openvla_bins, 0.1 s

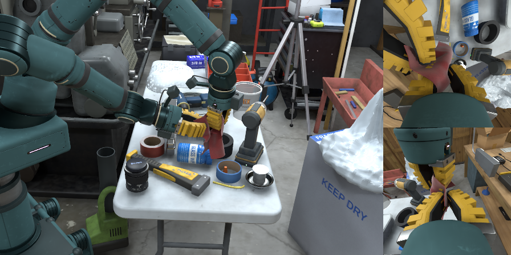R 25 -2 1026, 95 26 19, 3 52 -85, 0. L 73 -16 1051, -5 77 64, 52 -53 67, 0. Camera 772, 4 -86 -51

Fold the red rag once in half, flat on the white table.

128 128 128 128 128 128 1 128 128 128 128 128 128 0
